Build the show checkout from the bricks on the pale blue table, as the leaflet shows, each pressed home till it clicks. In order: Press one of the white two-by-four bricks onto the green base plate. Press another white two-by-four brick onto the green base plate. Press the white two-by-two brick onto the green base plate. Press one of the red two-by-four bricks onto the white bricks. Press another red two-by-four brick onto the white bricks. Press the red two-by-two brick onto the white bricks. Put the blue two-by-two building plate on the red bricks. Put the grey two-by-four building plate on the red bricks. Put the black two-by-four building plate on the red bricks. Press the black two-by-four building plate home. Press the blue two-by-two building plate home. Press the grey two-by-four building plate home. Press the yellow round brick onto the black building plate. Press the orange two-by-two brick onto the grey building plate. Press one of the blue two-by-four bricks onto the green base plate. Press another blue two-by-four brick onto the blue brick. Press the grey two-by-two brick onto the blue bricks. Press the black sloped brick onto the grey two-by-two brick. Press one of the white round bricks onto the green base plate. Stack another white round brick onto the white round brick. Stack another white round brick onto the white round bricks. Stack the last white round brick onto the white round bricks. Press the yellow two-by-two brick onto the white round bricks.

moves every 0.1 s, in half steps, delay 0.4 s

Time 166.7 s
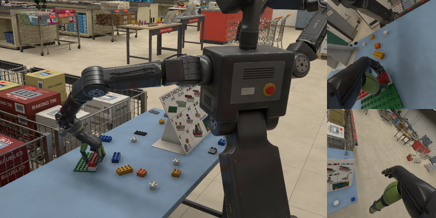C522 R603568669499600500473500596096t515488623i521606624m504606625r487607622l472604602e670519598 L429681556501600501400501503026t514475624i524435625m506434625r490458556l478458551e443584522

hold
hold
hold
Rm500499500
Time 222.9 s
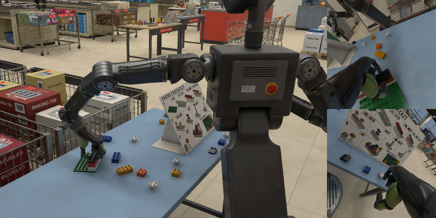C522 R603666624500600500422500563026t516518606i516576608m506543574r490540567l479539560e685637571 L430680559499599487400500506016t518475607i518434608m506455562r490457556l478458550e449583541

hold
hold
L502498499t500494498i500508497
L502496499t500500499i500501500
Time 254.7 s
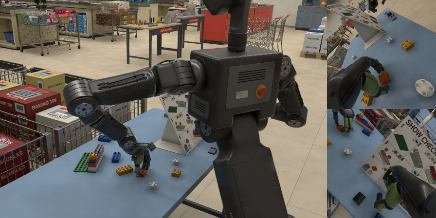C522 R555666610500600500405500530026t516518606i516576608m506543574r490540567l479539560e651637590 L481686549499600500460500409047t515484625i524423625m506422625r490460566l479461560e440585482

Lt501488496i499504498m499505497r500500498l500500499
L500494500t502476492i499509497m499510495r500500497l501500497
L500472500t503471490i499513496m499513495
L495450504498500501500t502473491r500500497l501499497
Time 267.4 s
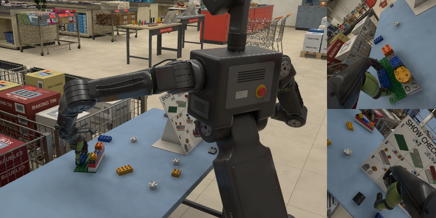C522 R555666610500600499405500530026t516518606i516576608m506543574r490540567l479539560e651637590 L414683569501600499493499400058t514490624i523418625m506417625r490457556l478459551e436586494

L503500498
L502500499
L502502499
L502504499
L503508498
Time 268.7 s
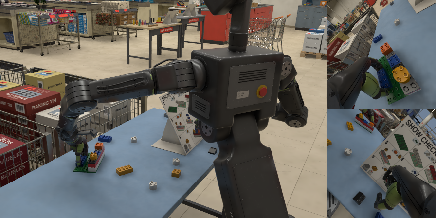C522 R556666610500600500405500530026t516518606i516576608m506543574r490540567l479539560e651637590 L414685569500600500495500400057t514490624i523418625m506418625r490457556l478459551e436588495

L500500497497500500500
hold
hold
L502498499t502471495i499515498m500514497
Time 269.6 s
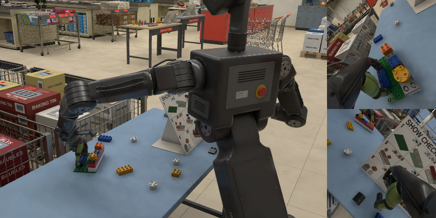C522 R555666610500600500405500530026t516518606i516576608m506543574r490540567l479539560e651637590 L414685569501600499494499400059t514491624i524418625m507417625r490457556l478459551e436587494

L515460552500504500500t501509500i500491500m500491500l500501503
L525478587500508500500t501504500m500496500r500502507l501502506
L530490608500510503500t500499500r500500504l500501503
L530494611500510503500t500498500i500501500r500500504l500500503
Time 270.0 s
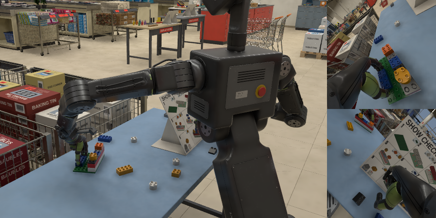C522 R555666610500600500405500530026t516518606i516576608m506543574r490540567l479539560e651637590 L414681569501600499494499400067t514495624i524413625m507413625r490457556l478459551e436585493

L532496610501510502500l500500502
L532496607501510502500t500499500r500500502
L532496607501510502500r500500502
L532498604501510502500l500500501
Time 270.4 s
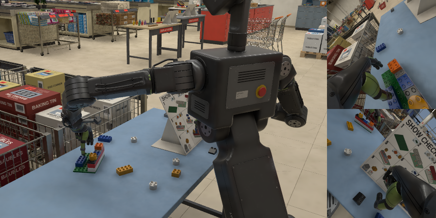C522 R555666610500600500405500530026t516518606i516576608m506543574r490540567l479539560e651637590 L419677588500600499488499401081t515501624i524406625m507406626r490459563l478460556e435587508

L532502600501510502500r500501501
L526504586501508502500
L518510562501506502500l501501501
L511516537501504502500
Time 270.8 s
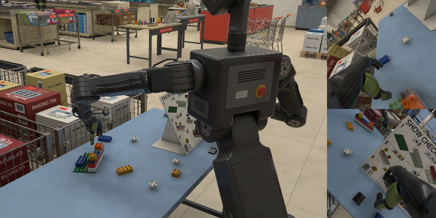C522 R555666610500600500405500530026t516518606i516576608m506543574r490540567l479539560e651637590 L425677611500600499481499402079t515500624i524407625m507406626r490459565l478460558e437592528

L505512516
hold
L502496499
Le499494506
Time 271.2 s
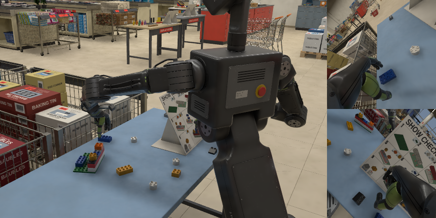C522 R555666610500600499405500530026t516518606i516576608m506543574r490540567l479539560e651637590 L429679628499600499475499403079t515500624i524407625m507406626r490460566l479461560e444597542

hold
hold
L500502500t500493500i500506500m500506500
L500504500500502500500t500487500i500512500m500512500
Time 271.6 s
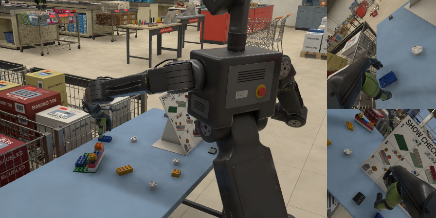C522 R555666610500600500405500530026t516518606i516576608m506543574r490540567l479539560e651637590 L430680629499600500475499403079t515500624i524407625m507406626r490460566l479461560e444598543

L500504500t500487500i500512500m500512500
L503504500t500499500i500501500m500503500
L502508499t500491500i500504500m500504499r500500499l500499499
L502514499t500497500i500505500m500505500r499500500l500499500
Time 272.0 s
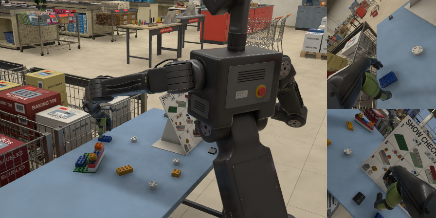C522 R555666610500600499405500530026t516518606i516576608m506543574r490540567l479539560e651637590 L430681630499600500474499403067t515494624i524413625m507412626r490460566l479461560e445598544

L502518499t500496500i500505500
L502518499t500494499i500504499m500504499
L502508499t501481497i499509499m500509498r500500497l500500498
Lt500501500i500500501m500499500r501500500l500501500
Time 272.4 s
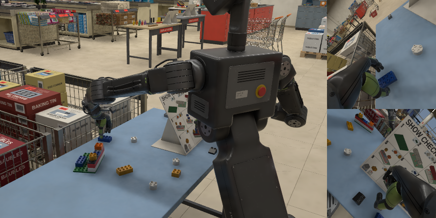C522 R555666610500600499405500530026t516518606i516576608m506543574r490540567l479539560e651637590 L430683630499600500474499403050t515484624i524420625m506420625r490460566l479461559e446600545

Li500497501m500497501
L500498497
Lt500495500i500508499m500506500
L503500500t500488500i500513499m500512500
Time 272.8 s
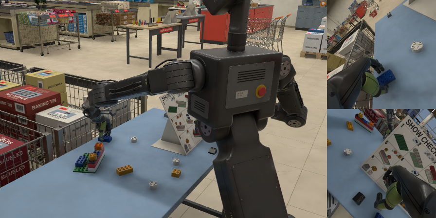C522 R555666610500600499405500530026t516518606i516576608m506543574r490540567l479539560e651637590 L430686630499600500474499403032t516474623i523427625m506427624r490460565l478461559e447602546

L505500504t500488500i500513500m500512500
L504500502t500490500m500511500
Lt501489497i499503499m500503498r499500499l500499499
Lt503475491i499508496m499507495r500500497l501500497
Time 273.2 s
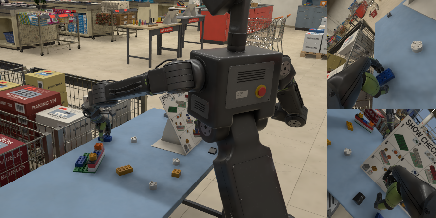C522 R555666610500600499405500530026t516518606i516576608m506543574r490540567l479539560e651637590 L429686630499600500474499403038t515480624i523428625m507426625r491460566l478461560e447602546

L503496498t504465485i498514494m499513492r500500497l501499497
L502468499500494500500t503468487r500500497
L499440496500486500500t503468487i498519494m499518493r500500497l501500498
L495432481500470500500t503469488r500500497l500500498e459422463
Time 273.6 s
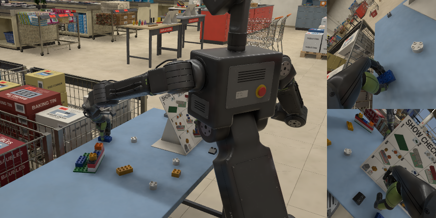C522 R556666610500600499405500530026t516518606i516576608m506543574r490540567l479539560e651637590 L430686630499600500474499403027t515474624i523433625m507432625r490460565l479461558e448603546

L492438463500458500500r500500497l500500498
L493452458500460500500
L495472464499470498500t503468487m499517494r500499497l500499498
L495488471499478498500
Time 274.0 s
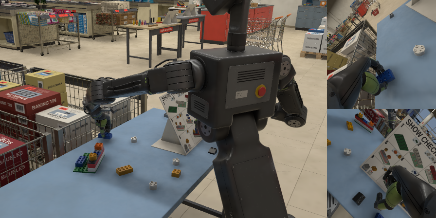C522 R555666610500600499405500530026t516518606i516576608m506543574r490540567l479539560e651637590 L430679630499600499481499402026t515473624i524432625m506432625r490460561l479461556e442593541

L495492474500480500500
L496490472500482500500r499499499l500499498
L497488470499482498500e505452506
L497490467499480498500e497474487
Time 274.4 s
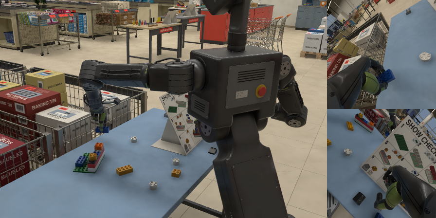C522 R556666610500600500405500530026t516518606i516576608m506543574r490540567l479539560e651637590 L427671622499600499507499400026t515473624i524433625m506432625r491460558l479460553e438577536

L494490459499474498500m500517493r500499499e482510448
L489490453500468500500e476532420
L485488448500466500500e480534419
Re498500501 L483488439500460500500e486536417
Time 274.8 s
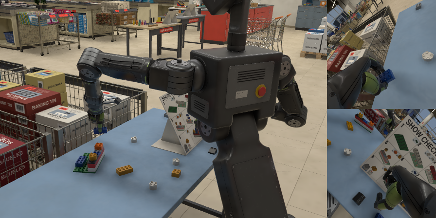C522 R555666610500600499405500530026t516518606i516576608m506543574r490540567l479539560e651637590 L426669615500600499522499403026t515473624i524433625m506432625r490459557l478459551e438568536

L478486423500450500500e493530412
L477486412500442503500
L477488409500440503500
L480494409500440500500
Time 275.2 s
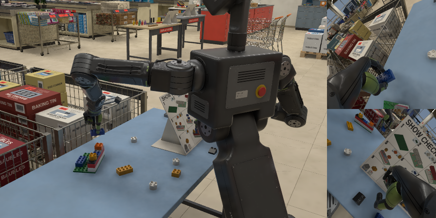C522 R555666610500600499405500530026t516518606i516576608m506543574r490540567l479539560e651637590 L423667606501600499543499410026t515473624i524433625m507432625r490458556l478458551e434575518

L479498408499440498500
L482512415499440498500
L485534428500442500500
L490550452498448501500
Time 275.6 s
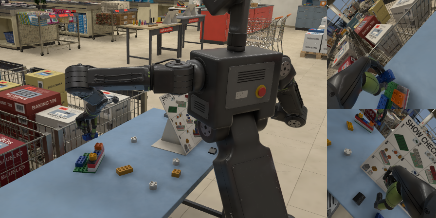C522 R555666610500600499405500530026t516518606i516576608m506543574r490540567l479539560e651637590 L417665584500600499580500440026t515473624i524433625m507432625r490458556l478458551e434578502

L496554478498456501500e496518546
L500542497500472500500e496510546
L503520500500488500500e498506524
hold
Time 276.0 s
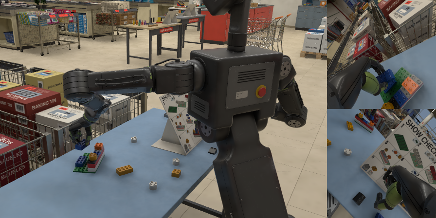C522 R555666610500600500405500530026t516518606i516576608m506543574r490540567l479539560e651637590 L413671568501600500598499478026t515473624i524433625m507432625r490458556l478458551e435581498

hold
hold
hold
L500498497498496501500
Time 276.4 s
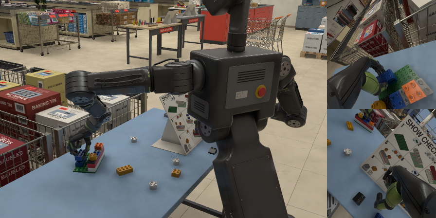C522 R555666610500600499405500530026t516518606i516576608m506543574r490540567l479539560e651637590 L413677568500600500600499491026t515473624i524433625m507432625r490458556l478458551e434583504

L501500494498492504500
hold
L504500499
L504500499
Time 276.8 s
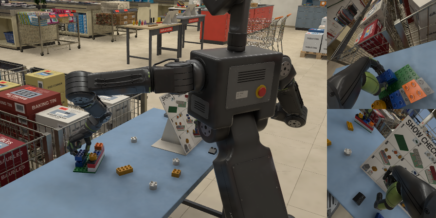C522 R555666610500600500405500530026t516518606i516576608m506543574r490540567l479539560e651637590 L413677568500600500600500492026t515473624i524433625m507432625r490458556l478458551e434583505

hold
Lt504468487r500499499
hold
hold
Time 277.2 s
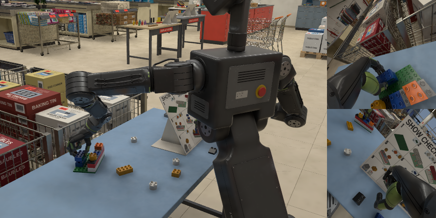C522 R555666610500600499405500530026t516518606i516576608m506543574r490540567l479539560e651637590 L413678567499600499600501495026t515473624i524433625m507432625r490458556l478458551e434583506

L502500499
L500502497
L503502498
L503504498
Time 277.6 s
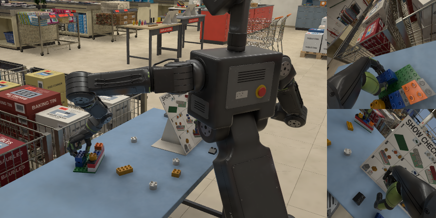C522 R555666610500600499405500530026t516518606i516576608m506543574r490540567l479539560e651637590 L413678567499600499600501495026t516473624i524433625m507432625r490457556l478458551e434583506

L505508496
L505514496
L506524495500500503500
L509530495501500504500
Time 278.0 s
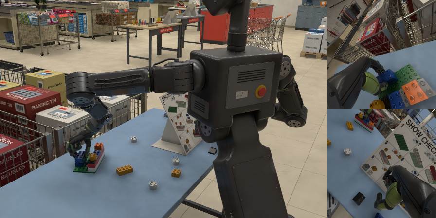C522 R555666610500600499405500530026t516518606i516576608m506543574r490540567l479539560e651637590 L413679567499600499600501495026t515473624i524433625m507432625r490457556l478458551e434584506

L506528495498500497500
L505522494497500490500
L504512495497500492500
L503502498497500500500
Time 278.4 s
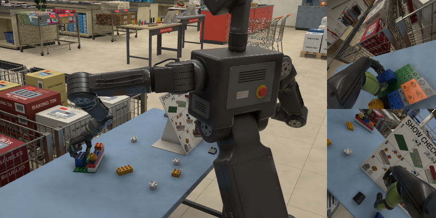C522 R556666610500600500405500530026t516518606i516576608m506543574r490540567l479539560e651637590 L413680567496600500600504495025t515473624i524433625m507432625r490457556l478458551e434585507

L503500498
hold
hold
L503498498t502475491i498513496m499513495
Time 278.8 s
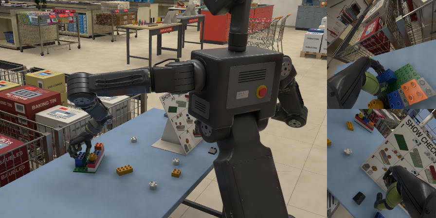C522 R556666610500600499405500530026t516518606i516576608m506543574r490540567l479539560e651637590 L413680567498600499600502495026t515473624i524433625m507432625r490457556l478458551e434585506

L503494498t501491498i499505499m499505499
L503492498t500501500i500499500m500499500
L500486500t500503500i500497500m500497500
L495464504500502500500t500504500i500495500m501495500
L489442506502510499500t500510500i500489500m500489500r500502504l500500503
L482432509502530499500t500508500i500493500m499493500r500501503l500501503
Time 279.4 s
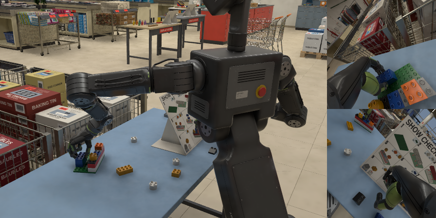C522 R555666610500600499405500530026t516518606i516576608m506543574r490540567l479539560e651637590 L413680567498600498600502495028t515475624i524432625m507432625r490457556l478458551e434584506

L477428513500548500500t500505500r500502507l501502506
L474426515500558500500t500501500r500501504l500501504
L474426515500560497500l500500503
L471426515500560497500r500500502l500500502
